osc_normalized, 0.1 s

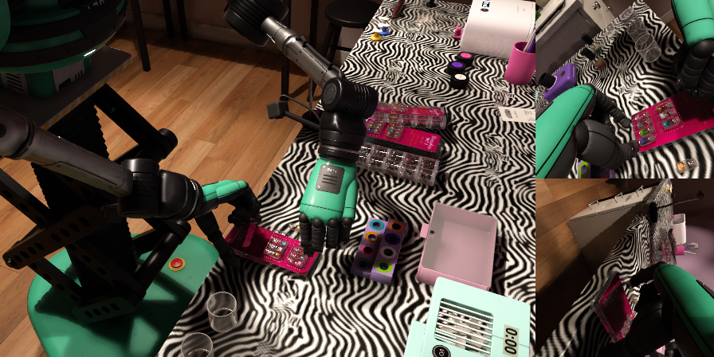R 424 -116 27, 57 4 -82, -6 100 0, 60, tips 15 -4 124, 15 98 125, 6 43 74, -10 40 66, -21 39 60. L 533 -101 47, 0 0 -100, -7 100 0, 9, tips 15 -30 125, 16 -64 126, 7 -44 74, -10 -40 66, -21 -39 60. Camera 658 -594 614, -28 70 -66, 93 37 0

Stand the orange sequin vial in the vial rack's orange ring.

[-0.013, -0.006, 0.001, 0.000, 0.000, 0.000, -0.23, 0.000, 0.000, 0.000, 0.000, 0.000, 0.000, 0.000, 0.000, 0.000, 0.000, 0.000, 0.000, 0.000, 0.000, 0.000, 0.000, 0.000, 0.000, 0.000, 0.000, 0.000, 0.81, 0.000, 0.000, 0.000, 0.000, 0.000, 0.000, 0.000, 0.000, 0.000, 0.000, 0.000, 0.000, 0.000, 0.000, 0.000]
